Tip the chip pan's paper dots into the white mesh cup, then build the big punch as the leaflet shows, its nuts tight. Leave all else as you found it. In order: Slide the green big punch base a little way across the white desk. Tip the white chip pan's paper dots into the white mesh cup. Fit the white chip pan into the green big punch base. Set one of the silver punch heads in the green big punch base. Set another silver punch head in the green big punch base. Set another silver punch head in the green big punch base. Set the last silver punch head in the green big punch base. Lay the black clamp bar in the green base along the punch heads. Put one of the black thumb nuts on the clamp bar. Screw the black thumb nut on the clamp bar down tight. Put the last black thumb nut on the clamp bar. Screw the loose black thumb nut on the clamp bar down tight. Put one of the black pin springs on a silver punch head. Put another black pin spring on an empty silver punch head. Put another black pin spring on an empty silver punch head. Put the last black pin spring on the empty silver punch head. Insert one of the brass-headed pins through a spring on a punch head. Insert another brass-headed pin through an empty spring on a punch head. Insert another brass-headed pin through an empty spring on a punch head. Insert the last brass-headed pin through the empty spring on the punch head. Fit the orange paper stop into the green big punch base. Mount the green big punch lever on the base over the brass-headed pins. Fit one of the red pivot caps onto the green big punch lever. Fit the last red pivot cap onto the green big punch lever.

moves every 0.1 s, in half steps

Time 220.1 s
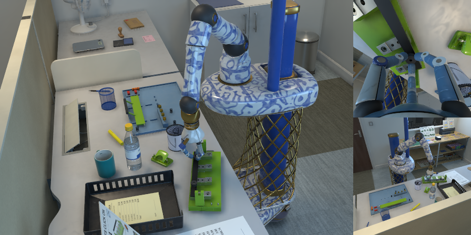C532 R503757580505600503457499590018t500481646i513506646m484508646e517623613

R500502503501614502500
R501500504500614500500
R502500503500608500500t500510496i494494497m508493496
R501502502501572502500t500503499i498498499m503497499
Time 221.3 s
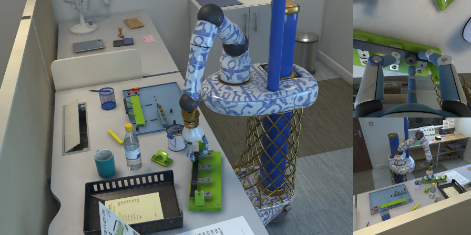C532 R503757580506600498537499593035t500473646i522512646m477513646e523622610

R498500497500404500500
R498500497500390500500
R498498497500390500500
R498498497498390501500
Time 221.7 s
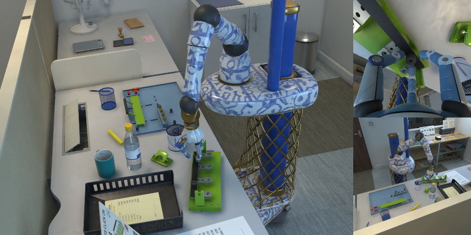C532 R503757579504600503454499589037t500473646i523513647m477513647e520623612

R499500496497390500500
R501500494499388498500
R500500497500390500500
R500500497498390501500
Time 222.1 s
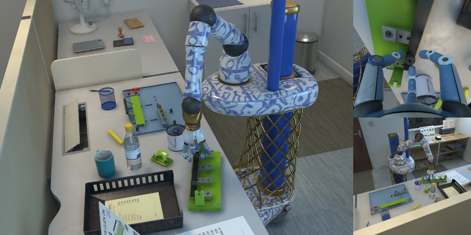C532 R502757579500600504404499526037t500473646i523513647m477513647e516623613

R502500496499390498500
R503500498499390498500e470504520
R503500498499388498500
R504500499499390498500
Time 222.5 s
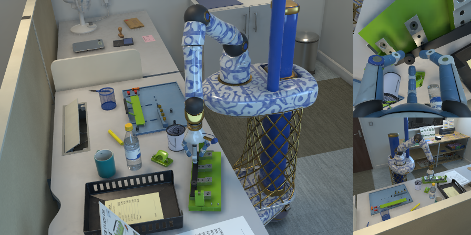C532 R503757578498600503415499447037t500473646i523513647m477513647e511624617

R504500499500390497500
R503500500500390497500
R503500500500388497500
R504500502500390497500
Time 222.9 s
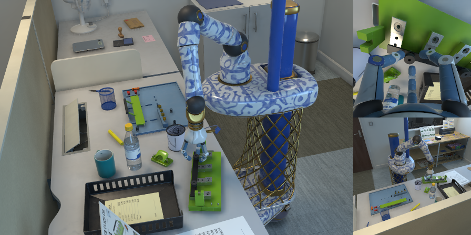C532 R504757578497600501481500402037t500473646i523513647m477513647e505626621

R502500503500390497500
R502500503500390497500
R501500504500390497500e458520531
R500500503500390497500
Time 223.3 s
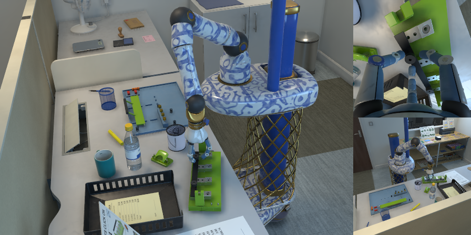C532 R504757579499600499559500419037t500473646i523513647m477513647e497629626

R500500503500388497500
R500500503500390497500
R498500504502390499500
R497500502502388499500
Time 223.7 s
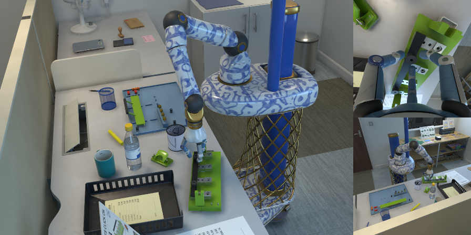C532 R504757579500600500599500488037t500473646i523513647m477513647e490633632

R498500501500390500500
R498500501500390500500e474528519
R497500502500406500500t500504500i496498500m504498500
R497500500500448500500t500505500m505497500
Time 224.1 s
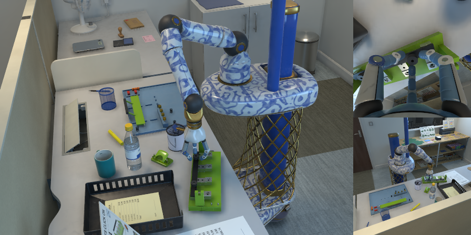C532 R503757579500600500583500556033t500476646i522512647m478512647e485638636

Rt500505500i496498500
R500500500500498500500t500505500i495498500m505497500
Rt500505500i496498500m505497500
Rt500505500i496498500m505497500
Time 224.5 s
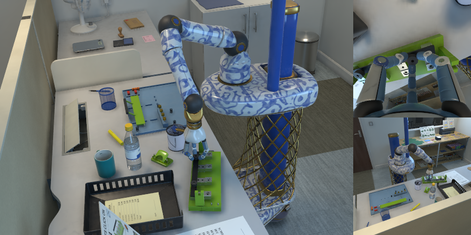C532 R503757579500600500581500559022t500482647i517510647m483510647e485639636

Rt500505500i498499500m501500500
Rt500501499i497499499m503498498
Rt500505497i492495496m509495495
Rt500509495i487492493m514492492
Rt500510495i486492492m515491492
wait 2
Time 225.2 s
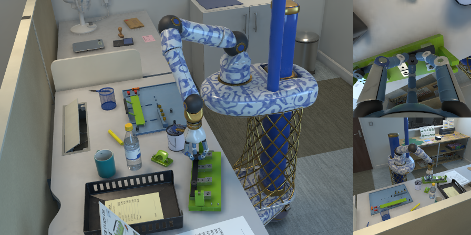C532 R503757579500600500581500559018t500484646i516508646m484509646e485639636

R500498500500548500500
R498498501500598500500
R498498501501618502500
R498498501501620502500
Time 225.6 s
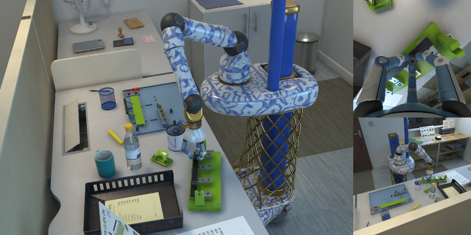C532 R503757579500600500600500506018t500484646i516508646m485509646e488635633

R500498503500620500500i486495493
R500498503498620501500e525478484
R500498503501618502500
R500498503501618502500
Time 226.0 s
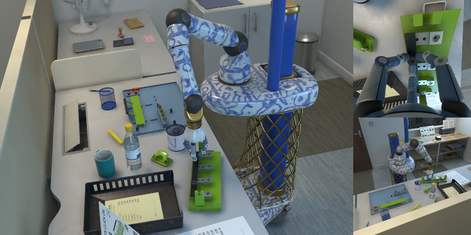C532 R503757580500600500568500427018t500484645i516509646m485509647e494631629

R500498503501620502500
R500498503500620500500
R500498503500618500500
R500498503501620502500
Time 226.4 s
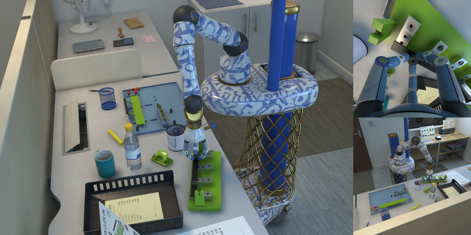C532 R504757580500600500487500401018t500484645i516509646m485510646e501626624

R500498503501620502500
R501498502501620502500
R501498502501620502500i484495493m513490493e533490481
R500498503501620502500
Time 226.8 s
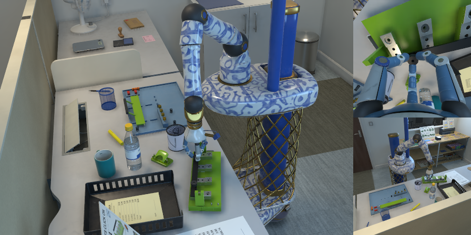C532 R504757580500600500415500447018t500484646i516508646m485510646e509624619

R500498503498620501500
R501498502501620502500
R501498502501618502500
R501500502501618502500
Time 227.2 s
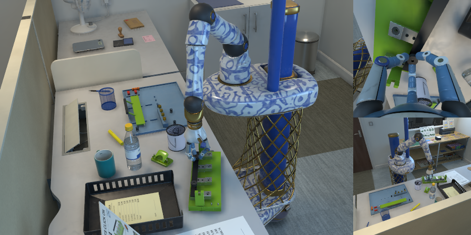C532 R504757579500600500405500531018t500484646i516508646m485509647e517622614

R501500502500620500500
R501498502500620500500
R501498502501618502500i484497493
R501498502501620502500e533502481
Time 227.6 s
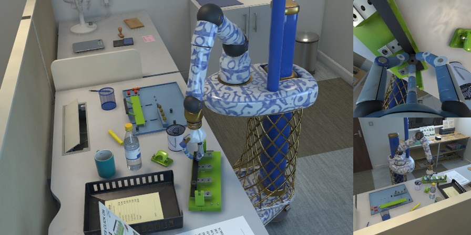C532 R504757579500600500464500593018t500484646i516508646m485508647e524622610

R501498502501620502500
R501500502500612500500t500507497i488497495m511493494
R501500502500574500500t500502499i496499498m504498498
R501498502500532500500t500499500i501500500m500501500
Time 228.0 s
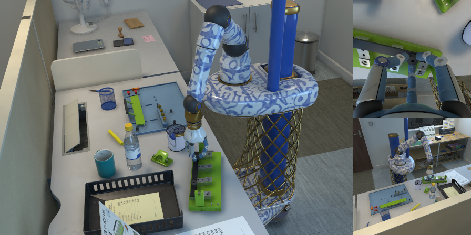C532 R503758579500600499537500593019t500483646i515509646m484509647e529623607

Rt500499500i501501500m499501500
Rt500498500i501501500m499501500
Rt500498500i501502500m498501500
Rt500494500i504503500m495503500
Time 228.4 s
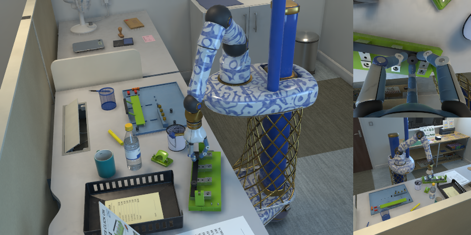C532 R503757579500600500541500591024t500480646i518510647m482510647e530623607

Rt500494500i506504499m494503499
R500500500500484500500t500495500i504503500
R501500502500442500500
R501500502500404500500m499501500
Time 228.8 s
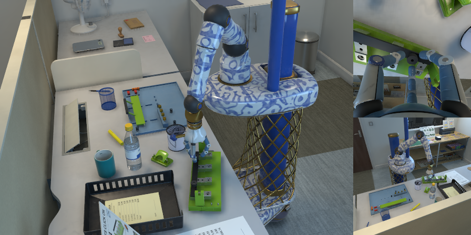C532 R504757579500600500514500599036t500474646i523513647m477513646e529622608

R501500502502390499500t500499500
R501500502502390499500
R501500502499390498500
R501498502499388498500
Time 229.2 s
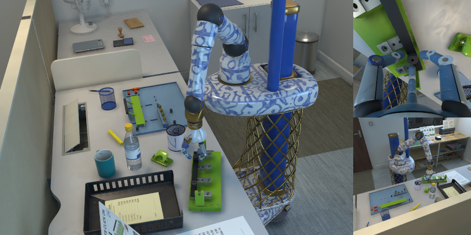C532 R504758580500600500444500583037t500474646i523514647m477513646e523622611

R500498503499390498500
R500500503499390498500
R500500503499390498500
R501500502502392499500e465504520
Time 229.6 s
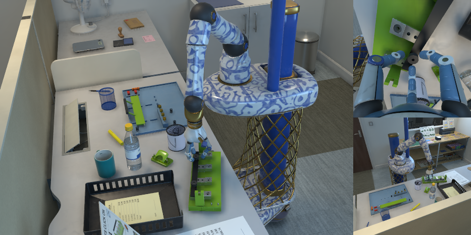C532 R504757580500600500400500505037t500474646i523514647m477513646e516622615

R498500501502390499500
R498500501499390498500
R498500501499390498500
R498500501500390500500
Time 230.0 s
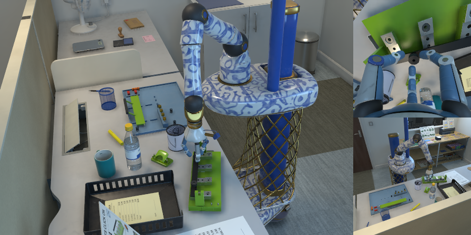C532 R504757580500600500428500431037t500474646i523514647m477513646e509623619

R498500501502390499500
R498500501500388497500
R498500501500390497500
R499500498499390498500
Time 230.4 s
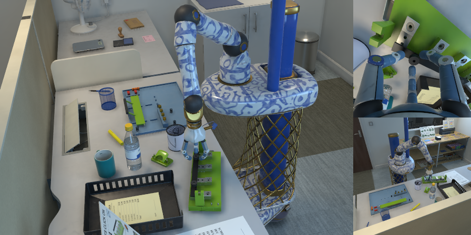C532 R503757580500600500502500400037t500474646i523514647m477513646e502626624

R499500498500390500500e463520524
R499500498500390500500
R499500498499390498500
R502500499500390497500
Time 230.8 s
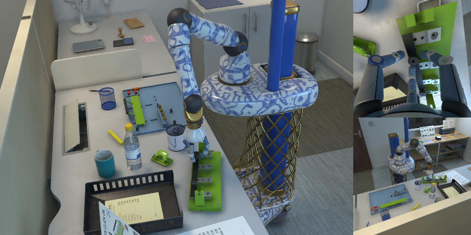C532 R503757580500600500574500433037t500474646i523514647m477513646e494630629

R502500499502388499500
R500498500500390500500
R500500500499388498500
R502500499499388498500
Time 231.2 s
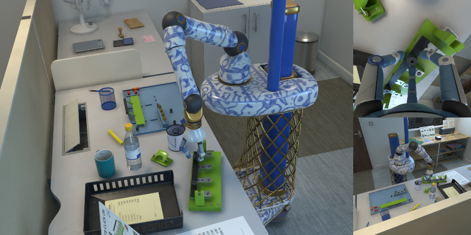C532 R503757580500600500600500509037t500474646i523514647m477513646e489635633

R502500499500390500500e476524518
R502500499500408500500t500504500i496497500m503498500
R500500500500448500500m504498500
Rt500504500i496497500m504498500
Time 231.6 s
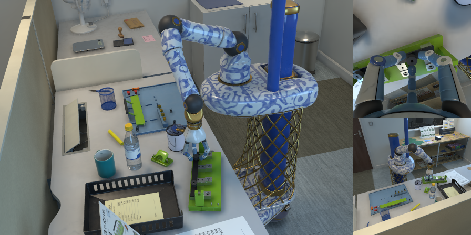C532 R503758580500600500581500559030t500477646i520511647m480512646e485639636

Rt500504500i495497500m504498500
Rt500504500m504498500
Rt500504500i495497500m504498500
Rt500504500i495497500m504497500
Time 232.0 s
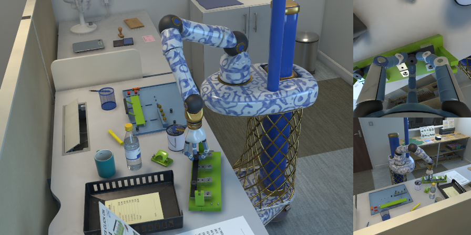C532 R503757580500600500581500559022t500481646i515509647m483510647e485638636

Rt500499500i498499500m499500500
Rt500503498i495497497m505497497
Rt500508496i490494494m511494494
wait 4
R500498500500548500500t500506498
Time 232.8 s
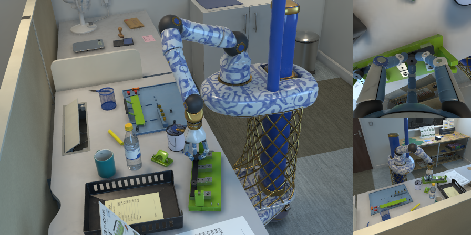C532 R503758580500600500581500558019t500482646i514508647m484509646e485638636

R502498499500598500500
R502500499498618501500
R500498500498620501500t500508497i488496494m510492495
R500498500500618500500t500509496i485495493m510491494e523480484
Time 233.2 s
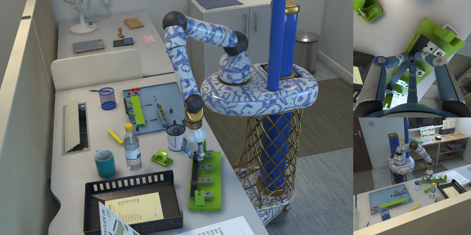C532 R504758580500600500599500484019t500482646i515506647m485510646e490633632

R499500498500618500500t500510495i485495492m511490493
R499498498501620502500
R499498498501620502500t500509496i485495492m511490494
R497498500500620500500
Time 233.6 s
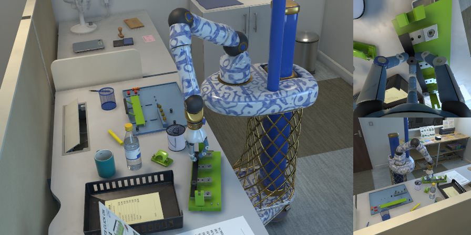C532 R504758579500600500551500414018t500482646i515507646m485510646e496629627

R497498500498620501500
R497498500501620502500e532484479
R497498500501620502500
R496498501500620500500i484496493
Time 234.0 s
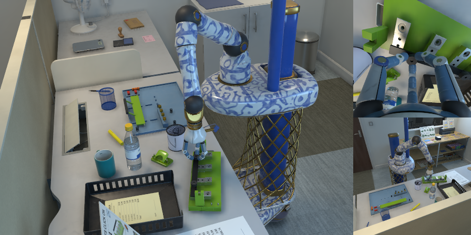C532 R504758579500600500465500406018t500482646i515506646m485509646e503626622

R497498502500618503500
R497498502501620502500
R497498502501620502500
R498500504501620502500
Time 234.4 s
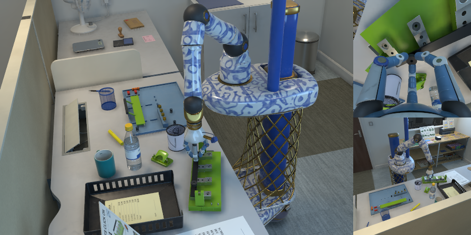C532 R503758579500600500406500467018t500482646i514506646m485509646e511623617

R498498504501618502500
R498498504501620502500i485497492m510491493e528494484
R499500506501620502500
R499500506501620502500
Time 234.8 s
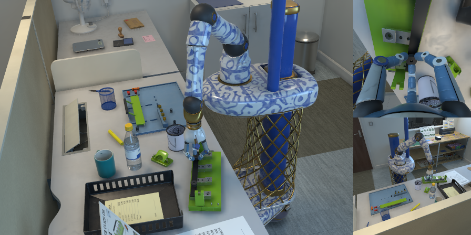C532 R503758579500600500414500552018t500482646i514507646m484509646e518623613

R502498506501618502500t500510495i486498493
R502498506501618502500
R502498503501618502500
R502498503501618502500
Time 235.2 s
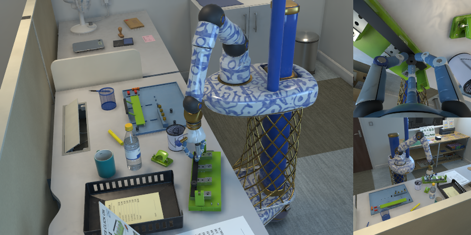C532 R503758579500600500486500599018t500482646i513508646m483509646e525622609

R502498503501610502500t500507497i490497495m509493495
R504498502500574500500t500502499i497499498m503497498
R504498502500534500500t500499500i501500500m499500500
Rt500499500m499500500
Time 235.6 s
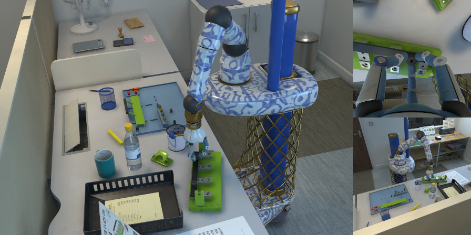C532 R503758580500600500541500591020t500481646i515507646m483509646e530623607

Rt500498500i501501500m498501500
Rt500498500i501502500m498501500
Rt500494500i506505500m495503500
Rt500494500i507505500
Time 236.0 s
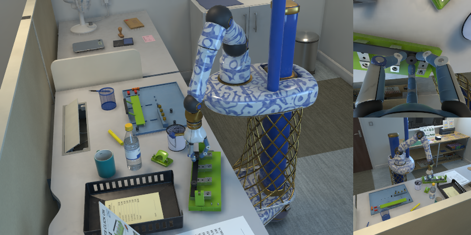C532 R504758580500600500541500591027t500477646i517509646m480510646e530623606

R500500500500482500500t500496500m497503500
R498500501500442500500e477498512
R497500500500406500500
R497500500499390498500
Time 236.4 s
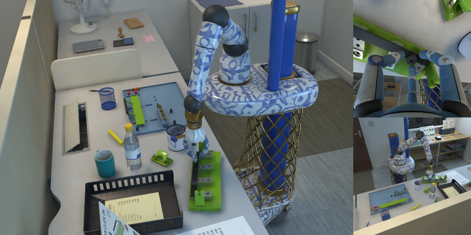C532 R503758580500600500504500600036t500473646i523513646m478513646e527622608

R500500500499388498500
R500498500500390500500
R498498501500390500500
R498500501500390497500
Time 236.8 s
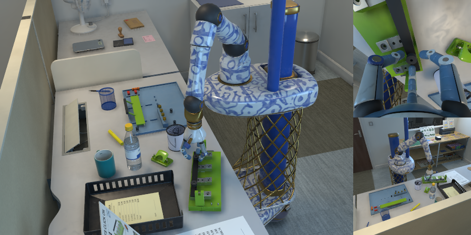C532 R503758580499600500429500570037t500473646i523513646m477513646e521622612

R499500498500390497500
R499500498499390498500e463504520
R500500500500390500500
R500500500500390500500
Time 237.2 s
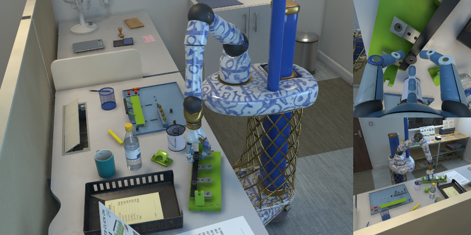C532 R503758579500600500400500496037t500473646i523513646m477513646e514623616

R502500499500390497500
R500500500500390497500e459510525
R498500501499388498500
R500500500499390498500
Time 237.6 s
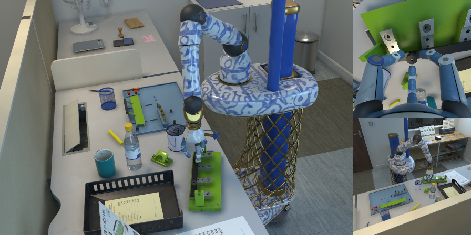C532 R503758579500600500435500424037t500473646i523513646m477513646e506625620

R502500499502388499500
R502498499500390500500
R500500500499390498500
R501500502500388497500e460522527
